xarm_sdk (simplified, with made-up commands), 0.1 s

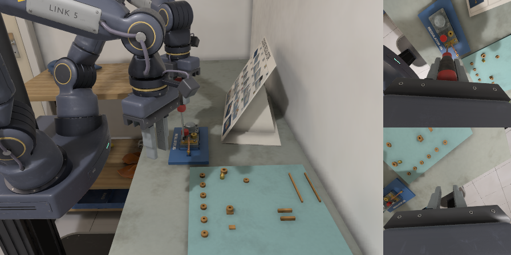R 408 -276 1046, 0 0 -100, -49 -87 0, 26. L 437 13 1033, 0 0 -100, 82 -57 0, 29. Base. Camera 498 -761 1350, -4 88 -47, 100 2 -4
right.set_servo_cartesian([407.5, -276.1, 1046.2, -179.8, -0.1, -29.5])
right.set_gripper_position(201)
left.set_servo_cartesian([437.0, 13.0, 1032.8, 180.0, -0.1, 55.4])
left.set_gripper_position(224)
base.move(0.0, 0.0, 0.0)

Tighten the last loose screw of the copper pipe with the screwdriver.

right.set_servo_cartesian([407.6, -276.0, 1046.0, -179.8, -0.1, -29.5])
left.set_servo_cartesian([436.9, 13.5, 1031.5, 180.0, -0.1, 49.3])
left.set_gripper_position(11)
